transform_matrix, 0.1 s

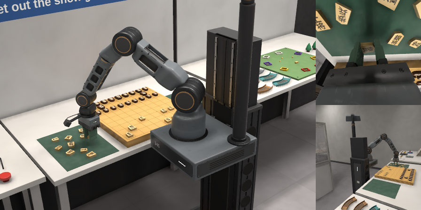R 337 -361 43, 0 0 -100, 19 -98 0, 29. Base. Camera 946 1176 968, -48 -76 -44, -84 55 -3
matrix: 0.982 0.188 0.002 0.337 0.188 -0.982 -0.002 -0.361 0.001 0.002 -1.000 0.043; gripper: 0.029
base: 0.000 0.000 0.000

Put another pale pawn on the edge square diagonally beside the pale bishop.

matrix: 0.986 0.166 0.001 0.318 0.166 -0.986 -0.001 -0.361 0.001 0.002 -1.000 0.073; gripper: 0.022
